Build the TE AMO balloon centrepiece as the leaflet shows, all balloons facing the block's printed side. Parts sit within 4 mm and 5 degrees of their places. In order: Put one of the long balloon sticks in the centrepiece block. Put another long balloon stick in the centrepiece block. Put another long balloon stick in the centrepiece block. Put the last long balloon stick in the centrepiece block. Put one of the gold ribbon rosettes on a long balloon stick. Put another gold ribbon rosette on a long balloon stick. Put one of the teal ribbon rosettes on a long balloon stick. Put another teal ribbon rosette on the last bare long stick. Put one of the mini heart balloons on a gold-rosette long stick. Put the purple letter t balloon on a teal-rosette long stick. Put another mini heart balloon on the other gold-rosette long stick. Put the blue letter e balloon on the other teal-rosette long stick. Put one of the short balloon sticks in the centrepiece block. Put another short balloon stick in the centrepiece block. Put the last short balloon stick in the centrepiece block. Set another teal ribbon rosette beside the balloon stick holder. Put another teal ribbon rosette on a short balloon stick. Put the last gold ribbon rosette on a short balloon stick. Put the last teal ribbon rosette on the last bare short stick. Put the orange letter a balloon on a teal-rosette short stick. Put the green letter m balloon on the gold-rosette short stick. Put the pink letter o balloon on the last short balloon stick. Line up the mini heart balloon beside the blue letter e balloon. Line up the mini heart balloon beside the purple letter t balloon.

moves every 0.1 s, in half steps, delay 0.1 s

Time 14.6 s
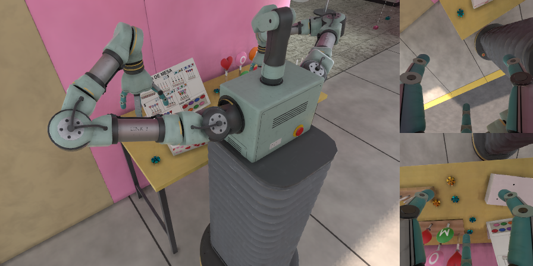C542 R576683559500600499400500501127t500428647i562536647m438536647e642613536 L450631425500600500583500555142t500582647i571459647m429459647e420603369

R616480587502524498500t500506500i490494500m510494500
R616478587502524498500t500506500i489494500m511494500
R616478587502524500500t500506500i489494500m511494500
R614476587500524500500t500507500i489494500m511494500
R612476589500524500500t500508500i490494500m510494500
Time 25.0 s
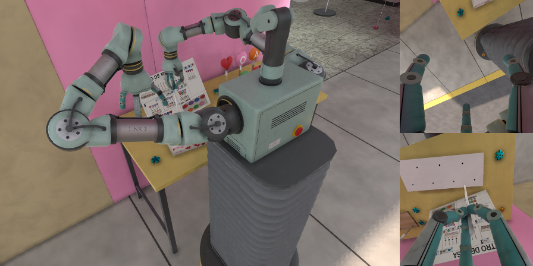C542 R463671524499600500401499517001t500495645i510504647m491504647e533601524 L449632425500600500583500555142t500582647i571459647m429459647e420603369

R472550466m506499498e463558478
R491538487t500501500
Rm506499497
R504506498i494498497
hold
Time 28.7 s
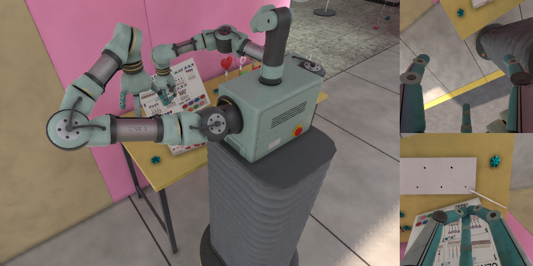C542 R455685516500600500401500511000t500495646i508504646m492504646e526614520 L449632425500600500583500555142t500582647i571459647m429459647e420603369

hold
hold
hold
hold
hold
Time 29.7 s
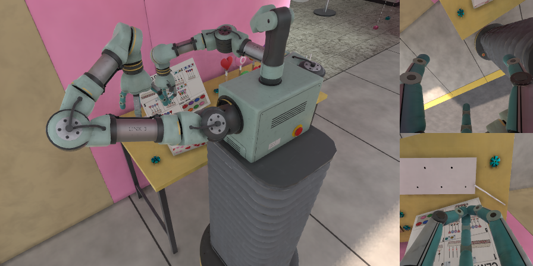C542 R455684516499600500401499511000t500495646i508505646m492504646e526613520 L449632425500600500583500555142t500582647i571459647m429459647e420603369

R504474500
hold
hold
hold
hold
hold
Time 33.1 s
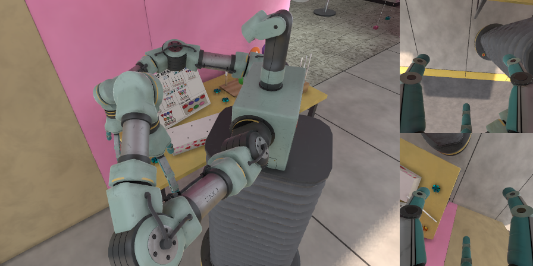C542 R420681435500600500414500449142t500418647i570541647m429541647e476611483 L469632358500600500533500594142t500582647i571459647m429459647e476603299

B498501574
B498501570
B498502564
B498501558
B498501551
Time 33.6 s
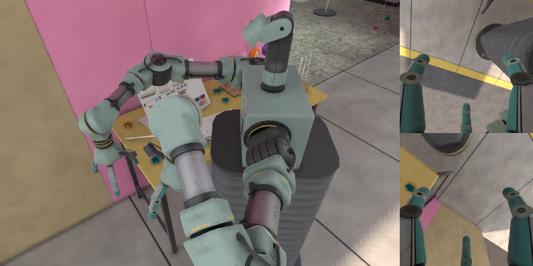C542 R421681398500600500430500428142t500418647i570541647m429541647e462611458 L489632337500600500508500600142t500582647i571459647m429459647e512603281

B498501543
B499501534
B499500525
B499500516
hold
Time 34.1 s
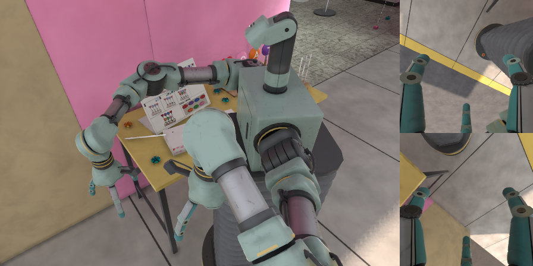C542 R425681380500600500441500420142t500418647i570541647m429541647e458611443 L501632328500600500494500600142t500582647i571459647m429459647e534603276

hold
hold
R502506528500498500500 B500500500
R502514558500496498500
R500524594498492496500
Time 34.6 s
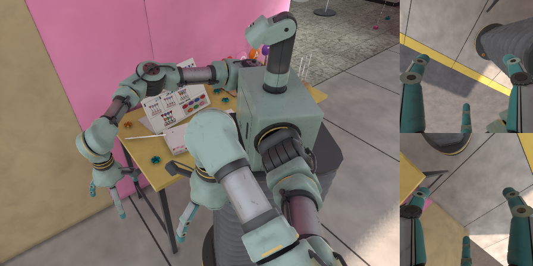C542 R426681381500600500442500419142t500418647i570541647m429541647e457611443 L502632328500600500493500600142t500582647i571459647m429459647e536603275

R498530620498490494500t500504500i497498500m503498500
R495536637498488494500t500507502i492495503m508495503
R495538643498488494500t500503500i498499500m502499500
R495538643497488492500t500503499i497498499m503498499
R497536640497488492500t500506499i496497498m505498498
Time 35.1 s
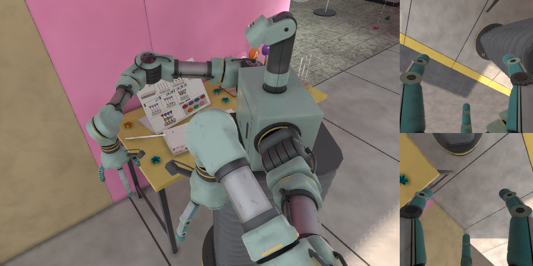C542 R425689405503600498448500415136t500423647i566538648m434538648e453614466 L502632328500600500494500600142t500582647i571459647m429459647e536603275

R495536643498488494500t500510500i492495499m508495499
R498536646498488494500t500510500i490495500m510495500
R496538647498488494500t500508500i490494500m510494500
R495538645497488492500t500506500i490494500m510494500e525534607
R495538643498486494500t500505500i490494500m510494500e528534598
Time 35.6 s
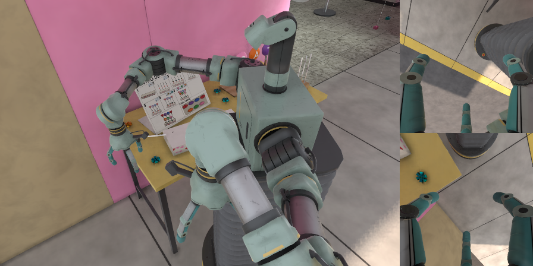C542 R424696434508600496455500411109t500436647i553531647m447531647e455620493 L502632328500600500493500600142t500582647i571459647m429459647e536603275

R495538643498486494500t500506500i490494500m510494500e532530592
R495540643500488494500t500507500i489494500m510494500e536536588
R493540643500488494500t500508500i490494497m510494497e537536580
R493540645498488494500t500509500i489494493m510494493
R491540645498488494500t500509500i489494488m510494489
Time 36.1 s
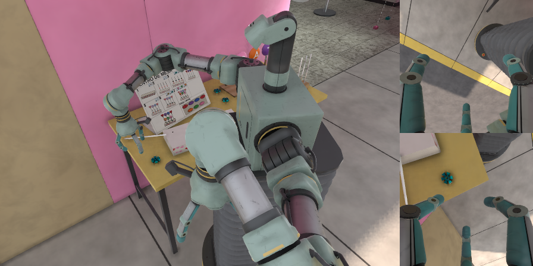C542 R423705463513599496464501407078t500446647i538522645m462522645e462627513 L502632328500600500493500600142t500582647i571459647m429459647e536603275

R495540643498488494500t500509499i490494489m511494489
R497542640498488494500t500512493i491495493m510494493
R497542640498488494500t500512489i491495497m510495496
R497542640500488494500t500512488i494497499m508495499
R495538641500488494500t500511492i495497499m505497499
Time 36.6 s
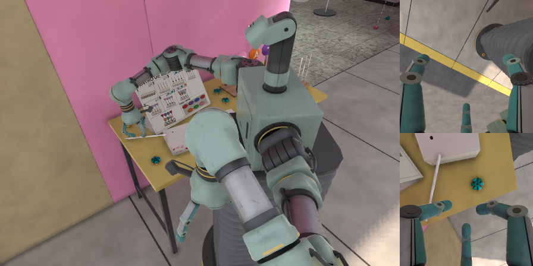C542 R421715495518598495473500404040t500466637i522513633m479512633e472636527 L502632328500600500493500600142t500582647i571459647m429459647e536603275

R495536635500488494500t500508496i495497500m504498500
R498532618498488496500t500506499
R500526594498490496500t500505500i498499500m502499500
R502516560500494498500t500505500
Rt500503499i499499499m501499499
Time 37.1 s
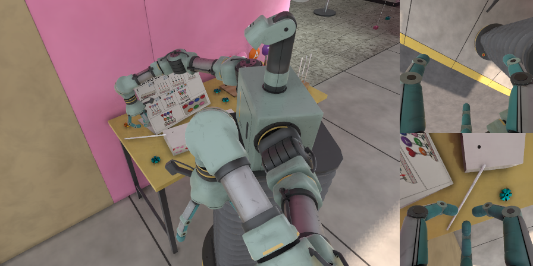C542 R421721516522597495479499402027t500475633i517510633m482510633e474641530 L502632328500600500493500600142t500582647i571459647m429459647e536603275

Rt500505498i495497497m505497497
Rt500501499i498499499m502499499
Rt500504498i495497497m505497497
Rt500500501i503502502m497501502
hold
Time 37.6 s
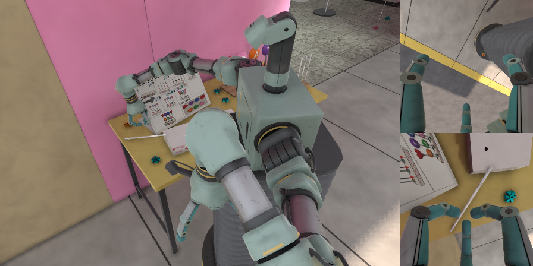C542 R421722519522597495480500402018t500480631i514508630m486508630e475642529 L502632328500600500493500600142t500582647i571459647m429459647e536603275

hold
R502496496
hold
hold
hold
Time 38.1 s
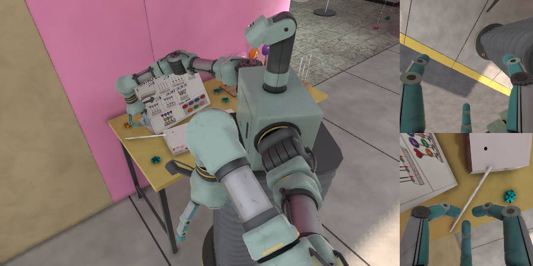C542 R421722518522597496480500402024t500480632i517510633m483509633e474642529 L502632328500600500493500600142t500582647i571459647m429459647e536603275

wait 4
R497516492
R493534484500498500500e480520469
R489550481e475530458
R489554483500496502500
R493548486
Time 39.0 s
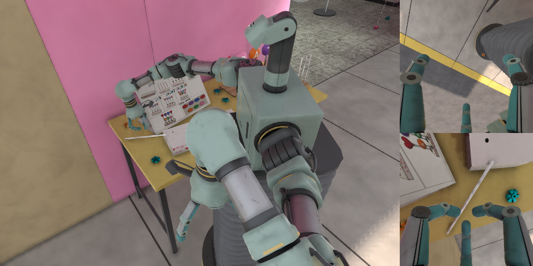C542 R419728516523597496481500402024t500480632i517510633m483509633e471645525 L502632328500600500493500600142t500582647i571459647m429459647e536603275

R499540490
R502534494
R504530496
R504530498
R502530500
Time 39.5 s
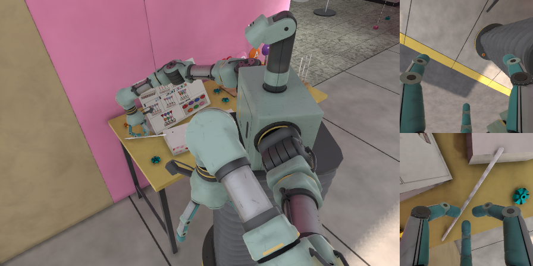C542 R419736514522597496482500402024t500480632i517510633m483509633e470651521 L502632328500600500493500600142t500582647i571459647m429459647e536603275

R502530500
R504530500
R504520500
R504510500
hold
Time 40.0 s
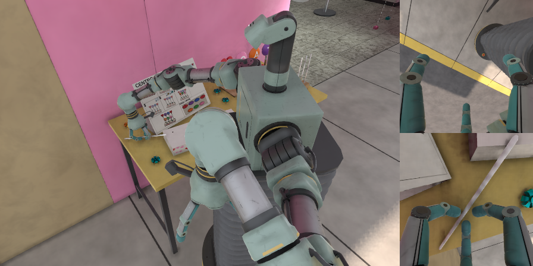C542 R419742514522597496482500402024t500480632i517510633m483509633e470654518 L502632328500600500493500600142t500582647i571459647m429459647e536603275

hold
hold
Rt500505500i495497500m505498500
hold
Rt500505500m505498500
Rt500504500i495497499m505497499
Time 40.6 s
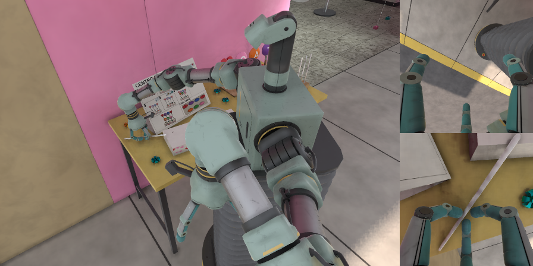C542 R419742514522597496482500402016t500484632i514508633m486508633e470654518 L502632328500600500493500600142t500582647i571459647m429459647e536603275

Rt500504500i495497499m505497499
Rt500504500i495497500
Rt500499500i496497500m504497500
Ri496497500m504497500
R502494502i495497499m504497500
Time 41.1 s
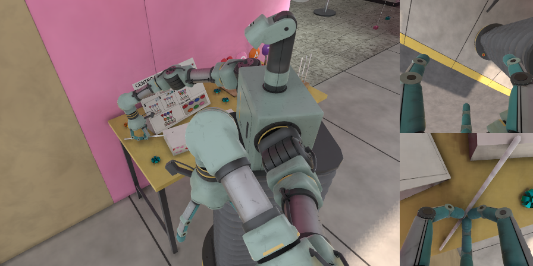C542 R419742514522598496482500402007t500486633i509505633m491506633e470654518 L502632328500600500493500600142t500582647i571459647m429459647e536603275

R502488502t500501499i497498499
R502482502t500504498i497498497m502498497
R502476500t500505497i496497495m504498495
R502474500m504498496
R502474500t500504498i495497496
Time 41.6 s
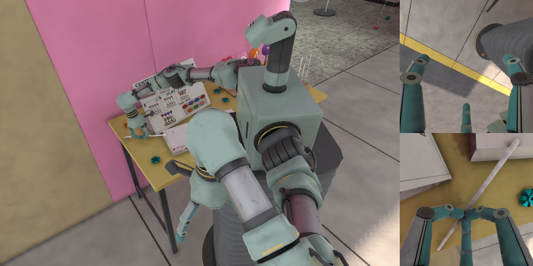C542 R418740514522597496482500402004t500486632i507504633m493504632e470653519 L502632328500600500493500600142t500582647i571459647m429459647e536603275

R502470502m505497497
R502462502
R502450502
R502438500
R502430500e499458516
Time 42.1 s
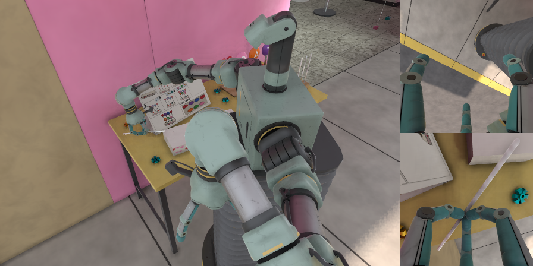C542 R418733515522598496482500402004t500487632i507505633m493504633e471649522 L502632328500600500493500600142t500582647i571459647m429459647e536603275

R504430498e499456514
R504442500
R504464498
hold
hold
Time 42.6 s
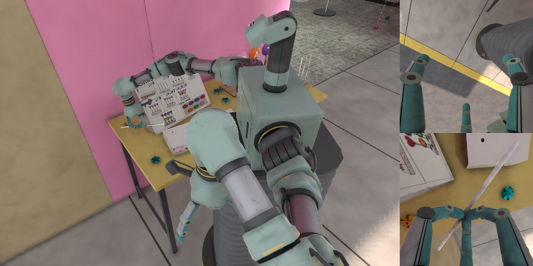C542 R418722514522598496482500402004t500487632i507505633m493504633e472641526 L502632328500600500493500600142t500582647i571459647m429459647e536603275

hold
hold
R502496500
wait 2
R505490478494506496500
R507484451490514493500
R509474419481522489500
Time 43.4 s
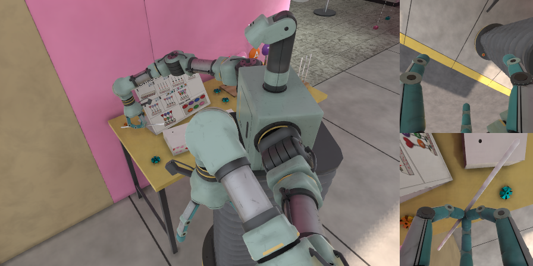C542 R419721513523597494481499402004t500487632i507505633m493504633e472641526 L502632328500600500493500600142t500582647i571459647m429459647e536603275

R511466395477526485500
R510462381473530484500
R510460373471532482500
R510462371469534482500
R511462369469534482500e484500477
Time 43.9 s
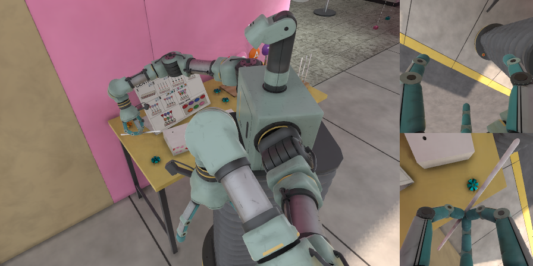C542 R420715490529592473461486409004t500487632i507505633m493504633e469640523 L502632328500600500493500600142t500582647i571459647m429459647e536603275

R511464369469532482500e486510477
R512464373471532484500e489520481
R511468389473528486500e497530486
R508474411479522487500e499532486
R506482445485514491500
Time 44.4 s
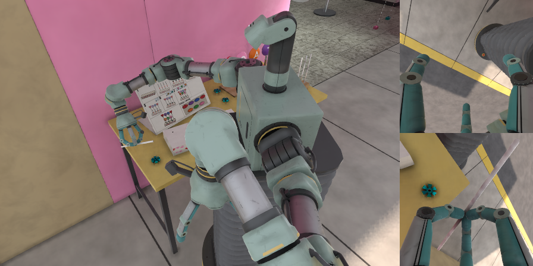C542 R421707462530580448439474425004t500487632i507505633m493504633e467644519 L502632328500600500493500600142t500582647i571459647m429459647e536603275

hold
hold
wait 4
R502498502
hold
hold
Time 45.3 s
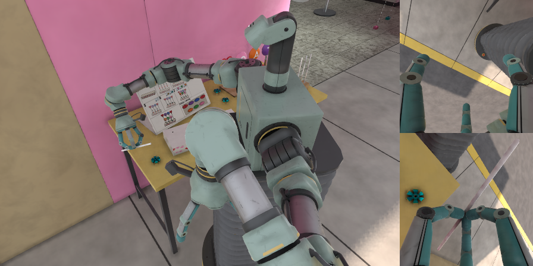C542 R421706459530577444436473428004t500487632i507505633m493504633e467645519 L502632328500600500493500600142t500582647i571459647m429459647e536603275

R502498502 B499498496
B495494485
B489487469
B483481454
R509496511498502502500 B479476443
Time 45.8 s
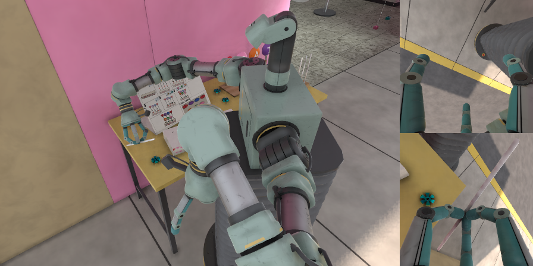C542 R427706470527577443432473432004t500487632i507505633m493504633e474645526 L498632334500600500500500600142t500582647i571459647m429459647e531603279

B476473435
B474471431
B475472431
B477474437
B480478447
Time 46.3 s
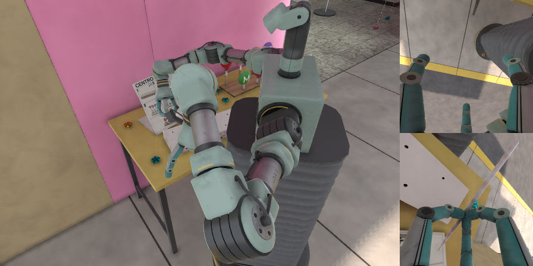C542 R458706516511577437417472452004t500487632i507505633m493504633e516645557 L495631368500600499524501597142t500582647i571459647m429459647e512603303

B485484460
B492490475
B497496489
B500499491
B500500481
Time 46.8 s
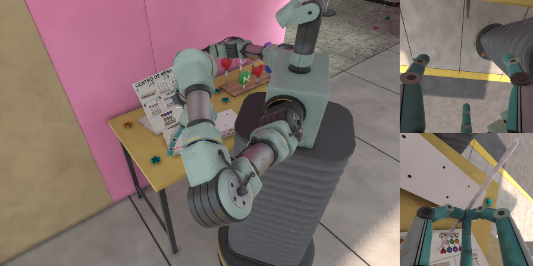C542 R474706533504577436412472461004t500487632i507505633m493504633e541645569 L494632381500600500535500594142t500582647i571459647m429459647e503603319

B500500467
B500500455
B500499445
R504498504 B500498437
B500498430
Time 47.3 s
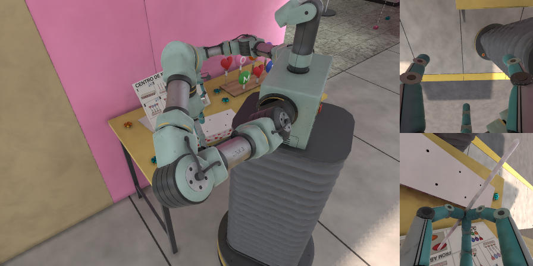C542 R490706548494577437407472475004t500487632i507505633m493504633e558645573 L486632395500600500549500587142t500582647i571459647m429459647e488603330

B499499426
B499499423
B500499423
B500499426
B500499431
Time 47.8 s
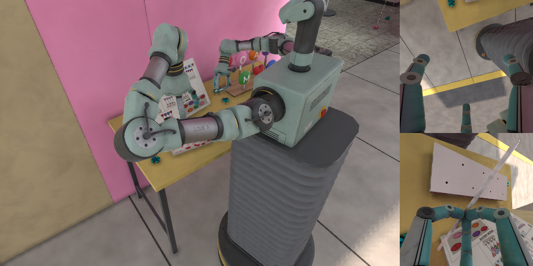C542 R524706570477577441404472502004t500487632i507505633m493504633e596645575 L478632423500600500571500570142t500582647i571459647m429459647e462603360

B500499438
B500499447
B499499457
B500499468
B500499481
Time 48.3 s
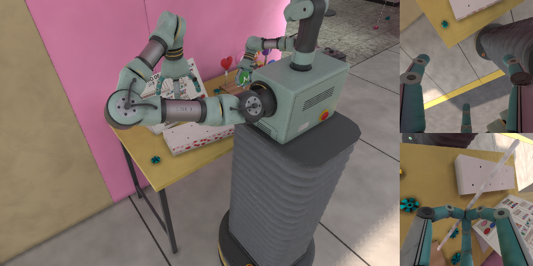C542 R553706579464577447407472522004t500487632i507505633m493504633e629645568 L477632446500600500584500554142t500582647i571459647m429459647e447603391

hold
hold
hold
hold
hold
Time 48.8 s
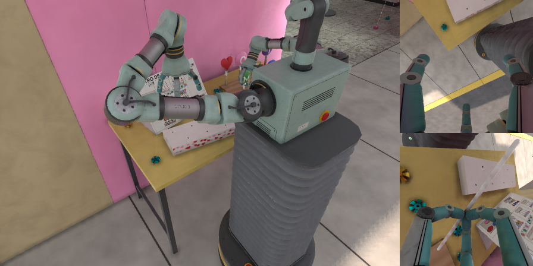C542 R555706579464577448407472523004t500487632i507505633m493504633e630645567 L477632447500600500585500553142t500582647i571459647m429459647e447603392

hold
R503492508494506504500
R501484514488512507500e498522494
R494474502481522511500e510532493
R485464479475528516500e529536490
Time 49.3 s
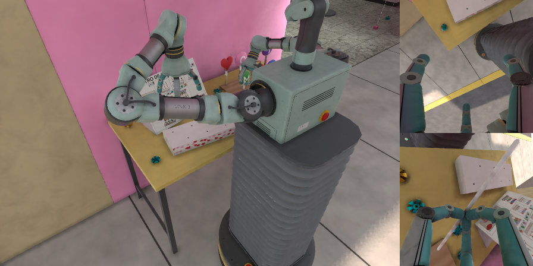C542 R555705581460574446408471528004t500487632i507505633m493504633e630646567 L477632447500600500585500553142t500582647i571459647m429459647e447603392

R472454444473530518500e551530487
R462448414471530518500
R457448391473530516500
R454450377473528516500
R455454371475526516500
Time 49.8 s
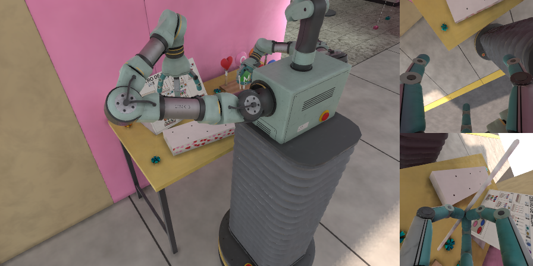C542 R547696567441559444420469551004t500487632i507505633m493504633e640652564 L478632447500600500585500553142t500582647i571459647m429459647e447603392

R457458368475524516500
R457462367477524516500
R455466367477526516500e521520487
R451470369475526516500
R448476373475526516500
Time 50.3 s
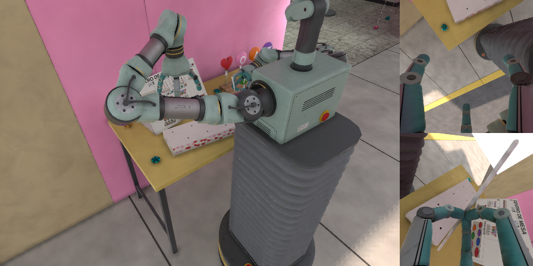C542 R537688541426543448434471570004t500487632i507505633m493504633e649656560 L478632447500600500585500553142t500582647i571459647m429459647e447603392

R449482389477524516500
R452486409479522513500
R453490427481520513500
R454490435483516511500e450510509
R452494445485514511500e455556487
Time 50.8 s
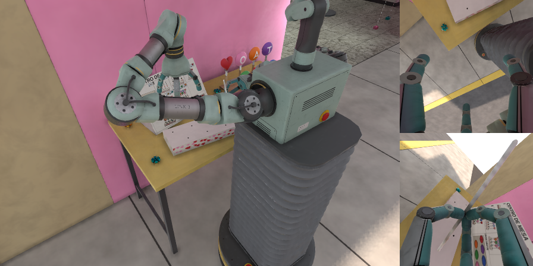C542 R525685522415529456449477583004t500487632i507505633m493504633e645659561 L477632447500600500585500553142t500582647i571459647m429459647e447603392

R449498457485514511500e460592467
R448504465485516509500e463612450
R440506472485518509500
R416510475485520511500
R390516479483522511500
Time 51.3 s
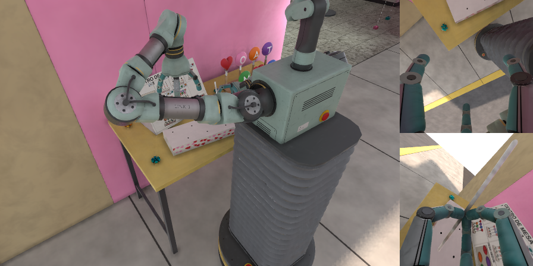C542 R514686514409518462459483590004t500487632i507505633m493504633e636675555 L477632447500600500585500553142t500582647i571459647m429459647e447603392

R371522486481522511500
R363524493481522511500
R362526501483520509500
R362526503487518509500
R364524507488516507500
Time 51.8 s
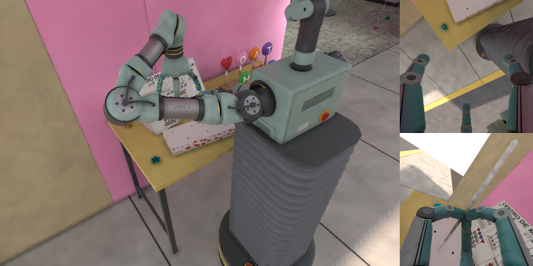C542 R487690513404507473473493596004t500487632i507505633m493504633e615695539 L477632447500600500585500553142t500582647i571459647m429459647e447603392

R364522511488514507500
R371522512490512507500
R383526514492510507500
R417536511494508504500
R451542511498506502500
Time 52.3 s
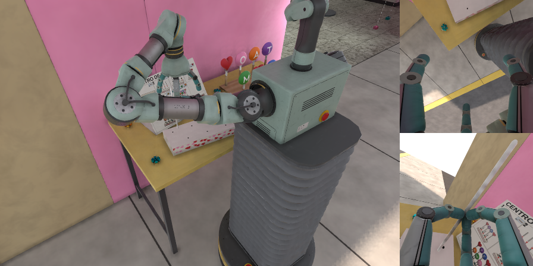C542 R458696515402500481481500598004t500487632i507505633m493504633e586691533 L477632447500600500585500553142t500582647i571459647m429459647e447603392

R481532509
hold
hold
hold
hold
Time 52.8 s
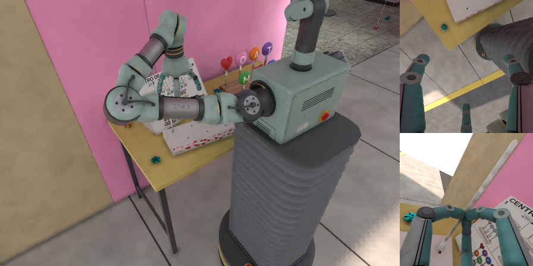C542 R456701516401500483483500599004t500487632i507505633m493504633e583689534 L477632447500600500585500553142t500582647i571459647m429459647e447603392

hold
hold
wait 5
R506494502
R511488511
R520474529
